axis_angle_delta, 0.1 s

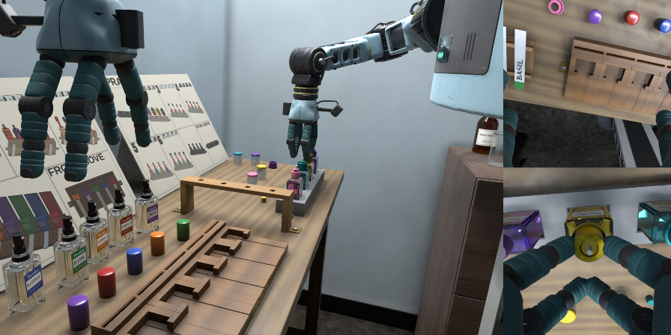R 334 -302 93, 0 0 -100, 26 96 0, 16, tips 19 -14 130, 19 18 130, -19 5 130, -19 -5 130. L 538 284 220, 0 0 -100, 0 -100 0, 112, tips 19 66 131, 19 -66 131, -19 -66 131, -19 66 131. Base. Camera 349 613 301, 11 -96 -27, -99 -13 4

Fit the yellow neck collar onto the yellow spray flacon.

right position: 0.0 -0.1 -0.6; gripper: 0.1; thumb: 0.0 1.8 -0.8; index: 0.0 -3.0 -1.6; middle: 0.0 -2.8 -1.9; ring: 0.0 2.7 -1.8
left position: 0.0 0.0 0.0
base: 0.0 0.0 0.0
